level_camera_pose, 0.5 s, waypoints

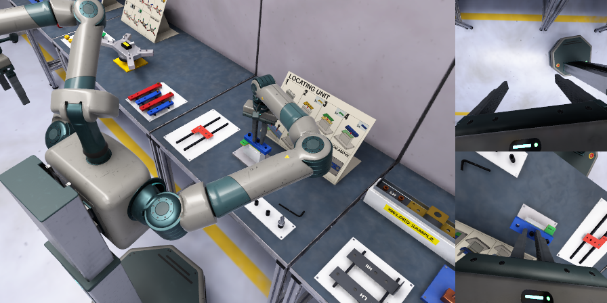R 122 942 937, 0 100 0, -89 0 46, 22. L -788 753 991, 0 100 0, 78 0 -63, 128. Base. Camera 1069, 0 73 68, 100 0 0
R530735484500600500411500546022 L303688498500600500578500437128 B500500500

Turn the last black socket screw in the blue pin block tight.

R530735484500600500400500499000
